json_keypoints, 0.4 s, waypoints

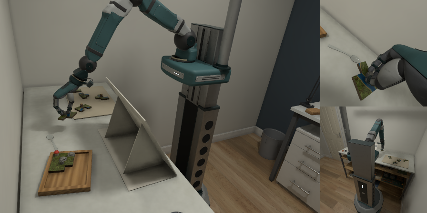R 657 0 100, -2 3 -100, 100 -6 -3, 6, tips 16 38 124, 21 63 125, 4 55 125. Base. Camera 758 982 584, -47 -78 -42, -87 48 10
{"arm": {"points": [660.3, -3.3, 219.7, 644.2, 0.6, 100.1, 670.4, -1.0, 99.4], "thumb": [15.6, 37.6, 123.9], "index": [20.7, 62.9, 125.0], "middle": [4.0, 54.8, 125.2]}, "base": [0.0, 0.0, 0.000]}

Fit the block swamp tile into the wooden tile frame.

{"arm": {"points": [674.3, 151.4, 205.7, 659.2, 153.4, 86.2, 679.0, 156.7, 85.5], "thumb": [14.9, 43.4, 122.1], "index": [20.4, 59.3, 124.1], "middle": [4.2, 52.6, 124.3]}}
